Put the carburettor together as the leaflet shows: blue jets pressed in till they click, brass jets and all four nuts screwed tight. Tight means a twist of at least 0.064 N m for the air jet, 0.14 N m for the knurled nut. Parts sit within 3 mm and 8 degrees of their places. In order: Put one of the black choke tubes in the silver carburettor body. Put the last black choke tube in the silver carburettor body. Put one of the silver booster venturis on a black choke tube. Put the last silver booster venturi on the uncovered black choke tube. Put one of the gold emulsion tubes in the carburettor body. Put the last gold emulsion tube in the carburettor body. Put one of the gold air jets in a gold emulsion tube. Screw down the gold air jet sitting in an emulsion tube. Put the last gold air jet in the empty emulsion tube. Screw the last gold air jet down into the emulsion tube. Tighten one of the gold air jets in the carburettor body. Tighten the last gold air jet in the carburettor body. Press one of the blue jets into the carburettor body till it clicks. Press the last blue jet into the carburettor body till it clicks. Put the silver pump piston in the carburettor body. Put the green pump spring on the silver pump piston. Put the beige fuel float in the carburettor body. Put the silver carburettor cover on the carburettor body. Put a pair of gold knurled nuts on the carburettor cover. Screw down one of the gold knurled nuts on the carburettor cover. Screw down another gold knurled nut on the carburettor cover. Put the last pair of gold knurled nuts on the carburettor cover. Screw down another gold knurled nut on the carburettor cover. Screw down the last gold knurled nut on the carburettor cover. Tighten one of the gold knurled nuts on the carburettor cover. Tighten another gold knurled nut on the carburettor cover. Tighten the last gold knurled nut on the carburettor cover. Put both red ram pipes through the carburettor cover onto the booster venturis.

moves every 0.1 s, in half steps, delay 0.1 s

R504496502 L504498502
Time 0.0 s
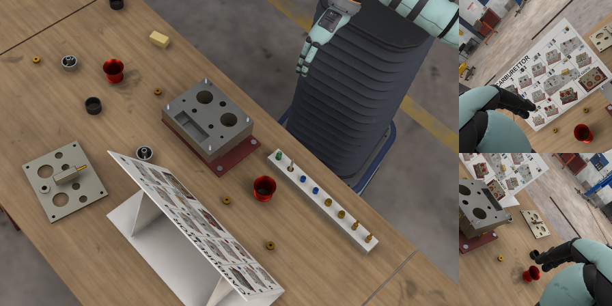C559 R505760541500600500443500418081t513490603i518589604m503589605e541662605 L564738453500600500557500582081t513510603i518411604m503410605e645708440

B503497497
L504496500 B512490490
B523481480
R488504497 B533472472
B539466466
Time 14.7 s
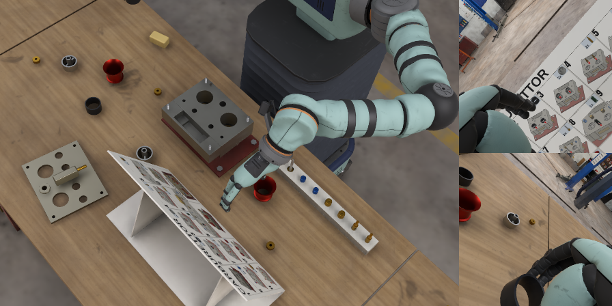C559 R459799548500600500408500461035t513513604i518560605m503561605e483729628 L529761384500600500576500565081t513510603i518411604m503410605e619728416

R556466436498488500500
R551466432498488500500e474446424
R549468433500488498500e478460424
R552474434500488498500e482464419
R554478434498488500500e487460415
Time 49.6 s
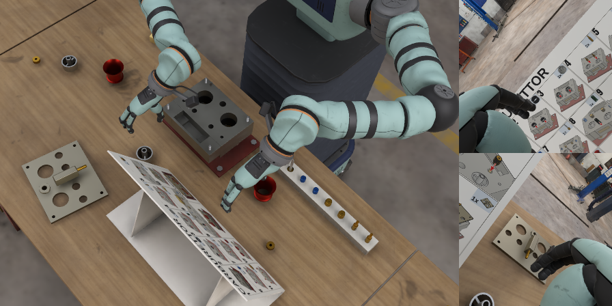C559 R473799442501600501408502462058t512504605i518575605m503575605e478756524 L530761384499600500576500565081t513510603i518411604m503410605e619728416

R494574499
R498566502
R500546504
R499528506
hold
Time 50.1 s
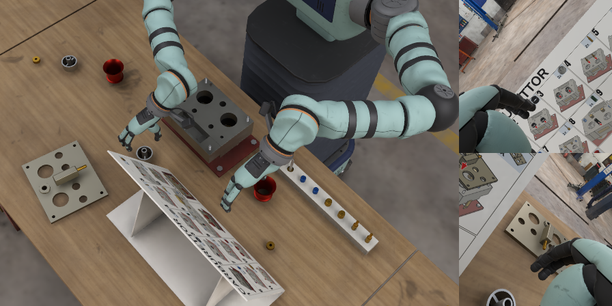C559 R471815442500600500408501462058t512504605i518575605m503575605e480764524 L530761384499600500576500565081t513510603i518411604m503410605e619728416

R500500504
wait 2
R500502504
R500510504
R502520504
R502526504
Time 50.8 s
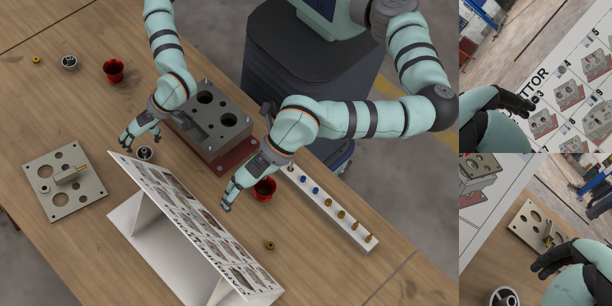C559 R471817442500600500408501462058t512504605i518575605m503575605e481766525 L530761384499600500576500565081t513510603i518411604m503410605e619728416

R500530504
R500530504
R500528504
R501522506
R501514506
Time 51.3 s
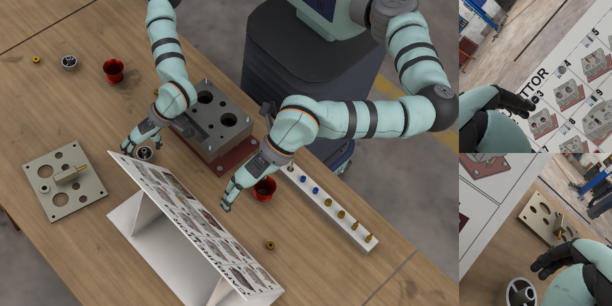C559 R472826442500600500408501462058t512504605i518575605m503575605e482770525 L530761384499600500576500565081t513510603i518411604m503410605e619728416

R500508504
R500502504
hold
hold
hold
hold
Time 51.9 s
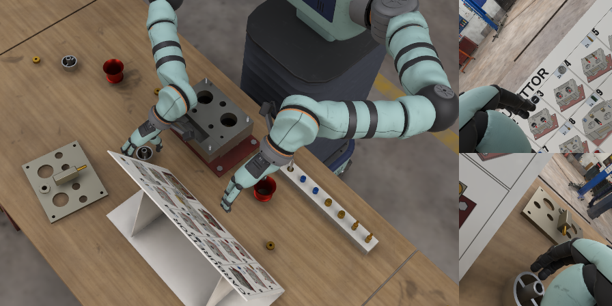C559 R472828442500600500408500462058t512504605i518575605m503575605e483771525 L530761384499600500576500565081t513510603i518411604m503410605e619728416

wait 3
Rt500504500i500495500m500495500
hold
Rt500504500i500495500m500495500
Rt500504500i500495500m500495500
Rt500504500i500495500m500495500
Rt500504500i500495500m500495500
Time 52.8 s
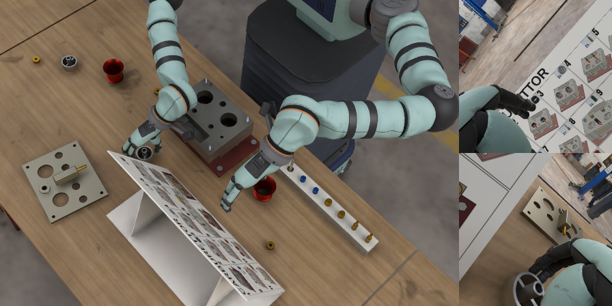C559 R472828442500600500408500462046t513509605i518567605m503567605e483771525 L530761384499600500576500565081t513510603i518411604m503410605e619728416

Rt500504500i500495500m500495500
Rt500504500i500495500m500495500
Rt500504500i500495500m500495500
Rt500499500i499500500m500495500
Rt500501500i500499500m500499500
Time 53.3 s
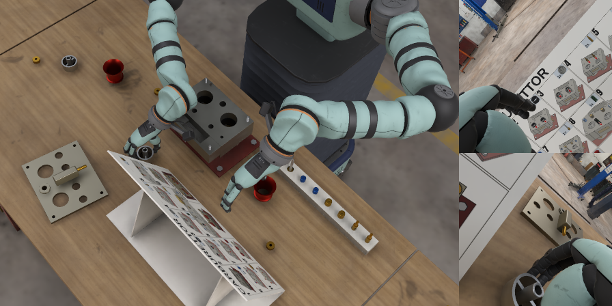C559 R472828442500600500408500462037t513512605i518562606m503561606e483771525 L530761384499600500576500565081t513510603i518411604m503410605e619728416

Rt501508499i500495499m500498499
Rt501515497i500491498m500497498
Rt501513498
Rt501513498i499491498m500495499
R500490502t501513498
R500480504
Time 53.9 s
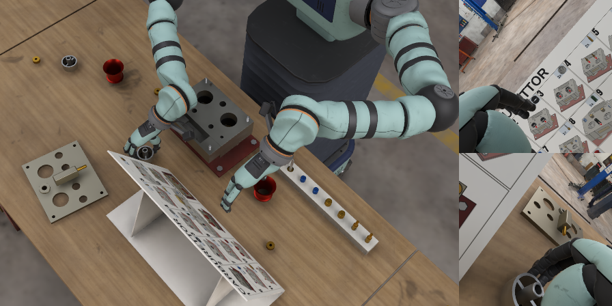C559 R472828442500600500408500462035t513513604i518561605m503560605e483771525 L530761384500600500576500565081t513510603i518411604m503410605e619728416

R500462504t501514498
R500442504i500490498
R500428504t501515497e490464497
R496422502t501517497i500489498m501494498e489458495
R496424502i500488498
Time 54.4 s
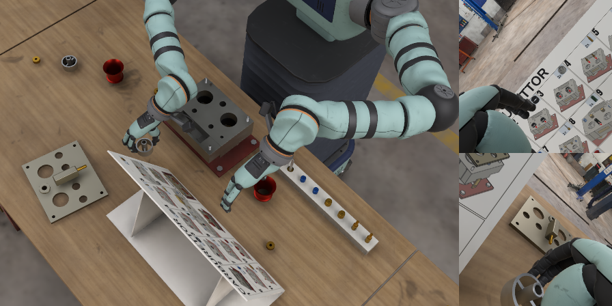C559 R471815442500600500408500462035t513513604i518561605m503560605e479763525 L530761384499600500576500565081t513510603i518411604m503410605e619728416

R498426502
R502428504
R509430511
R521440524500494500500
R536458535500482500500
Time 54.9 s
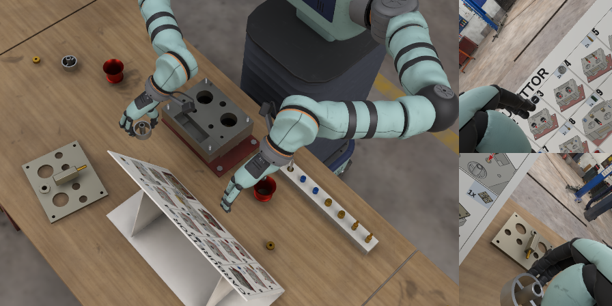C559 R472796443500600500408500461035t513513604i518561606m504560605e476755527 L530761384499600500576500565081t513510603i518411604m503410605e619728416

R547476541502474500500
R555488547502474500500
R557492550500474500500
R558494554500474498500
R556496557502474498500
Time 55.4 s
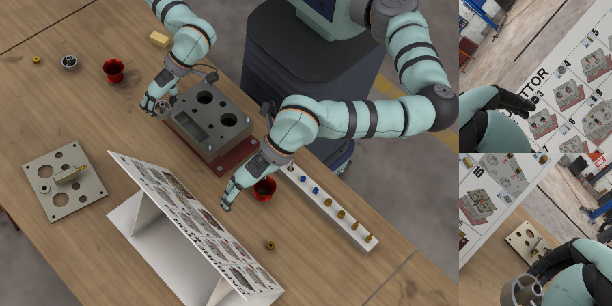C559 R486791455499600499419499441034t513513604i518561606m504560605e470754536 L530761384499600500576500565081t513510603i518411604m503410605e619728416

R556498555502474500500
R558500552502474500500
R559500550502474498500
R557506544502474498500
R550516539502476498500
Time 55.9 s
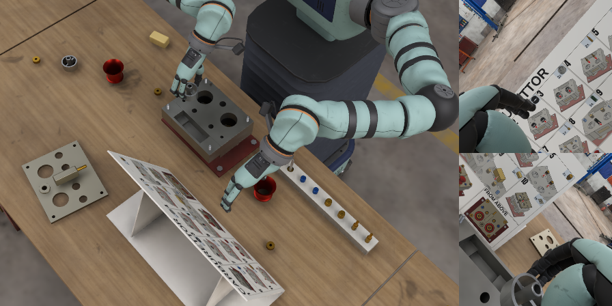C559 R501791468500600499436499423034t513513604i518561606m504560605e467755542 L530761384499600500576500565081t513510603i518411604m503410605e619728416

R537526530502482498500
R520538516
R507538505500498500500
R502528502
R500514502
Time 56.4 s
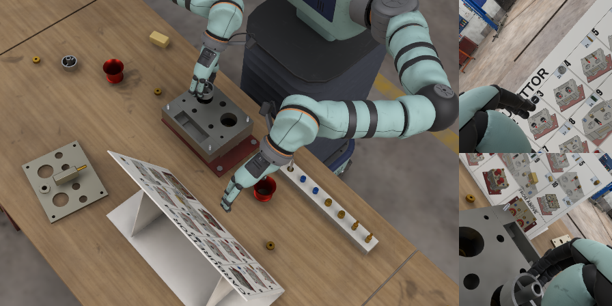C559 R508800473500600500445500417034t513513604i519561606m504560605e467762543 L530761384500600500576500565081t513510603i518411604m503410605e619728416

R500504504
hold
hold
hold
R500498502498502498500
R500498504498504498500
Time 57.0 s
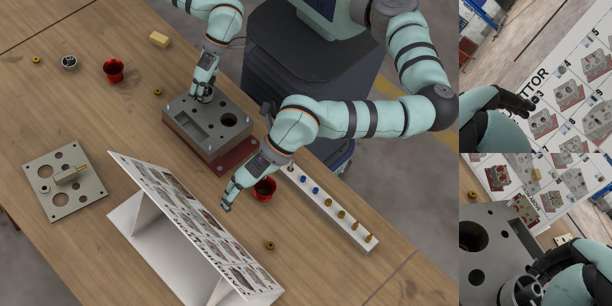C559 R508802473500600500444500417034t513513604i519561606m504560605e467763544 L530761384499600500576500565081t513510603i518411604m503410605e619728416

R501498506498504498500
R501498506496504498500t502518497
hold
hold
hold
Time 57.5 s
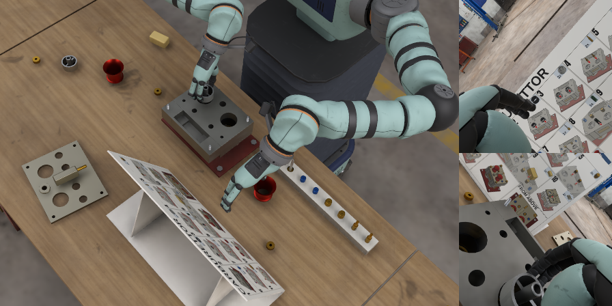C559 R508802473501600497442499419034t513514604i519561606m504560605e467764544 L530761384500600500576500565081t513510603i518411604m503410605e619728416

hold
R500498502
hold
R500498504
R502498504
R502500502
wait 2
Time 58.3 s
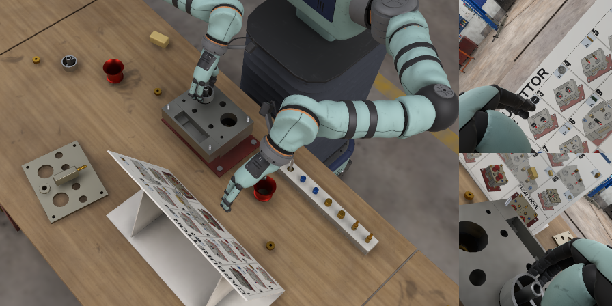C559 R508803473501600497442499419034t513514604i519561606m504560605e467764544 L530761384500600500576500565081t513510603i518411604m503410605e619728416

R500498504
hold
R500498502
R500498502
hold
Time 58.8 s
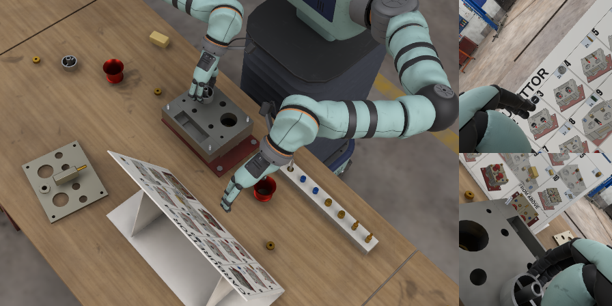C559 R508803473501600497442499419034t513514604i519561606m504560605e467765545 L530761384500600500576500565081t513510603i518411604m503410605e619728416

R500498504
R500500504
hold
hold
R502498502
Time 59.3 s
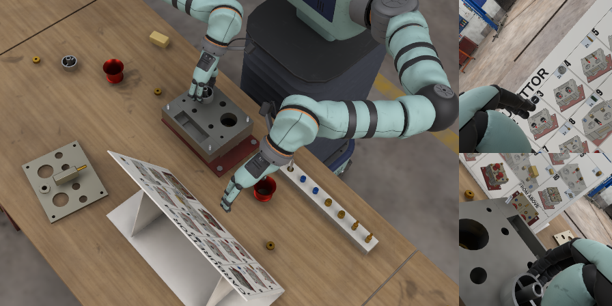C559 R508804473501600497442499419034t513514604i518561606m504560605e467765545 L529761384500600500576500565081t513510603i518411604m503410605e619728416

hold
R500500502
Rt503517497i498488497m500495499
hold
R502496502
R500496502
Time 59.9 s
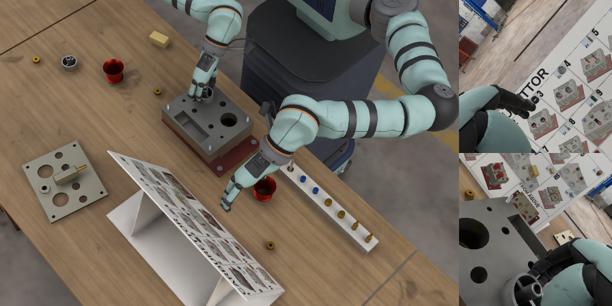C559 R508804473501600498442499419034t514513605i517561606m503560605e467765545 L530761384500600500576500565081t513510603i518411604m503410605e619728416

hold
R500498504
R500500504
hold
R500498502t500518497i500488497
